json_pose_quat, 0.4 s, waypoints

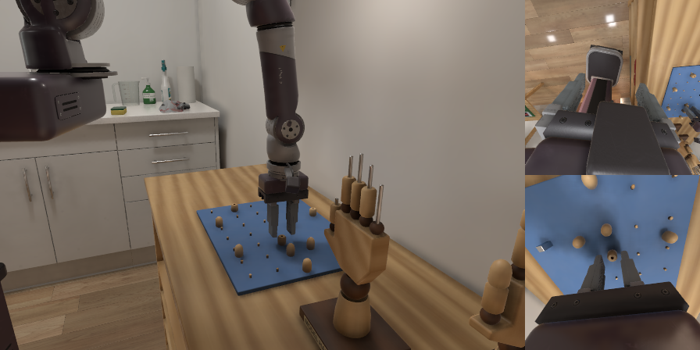R 127 -544 47, 0 1 -100, -24 97 1, 31. L 347 -48 276, 0 0 -100, 0 -100 0, 94. Base. Camera -555 -450 394, 95 -7 -31, -8 -100 0
{"right": {"position": [0.127, -0.544, 0.047], "rotation": [0.001, 0.123, -0.992, -0.005], "gripper": 0.031}, "left": {"position": [0.347, -0.048, 0.276], "rotation": [0.000, 1.000, 0.000, 0.000], "gripper": 0.094}, "base": [0.000, 0.000, 0.000]}

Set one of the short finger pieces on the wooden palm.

{"right": {"position": [0.127, -0.545, 0.030], "rotation": [0.003, 0.124, -0.992, -0.002]}}
